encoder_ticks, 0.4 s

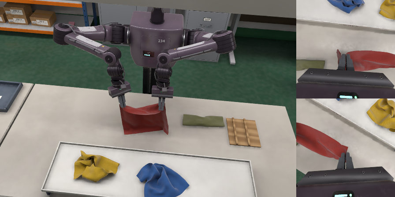R joints 119 57 -112 135 -67 0 -47, 405 -145 1024, 27 19 -94, 58 -81 0, 3. L joints 125 22 -113 129 -68 1 14, 402 62 1024, 33 1 -94, 1 -100 0, 3. Torso joints 751. Base. Camera 1406 46 2130, -69 -4 -72, -9 100 3
3399,2693,779,3587,1289,2046,1509,3,3471,2301,758,3515,1275,2057,2213,3,751,0,0,2048

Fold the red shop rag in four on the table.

3369,2678,757,3629,1286,2008,1552,5,3440,2281,741,3549,1296,2039,2259,4,752,0,0,2048
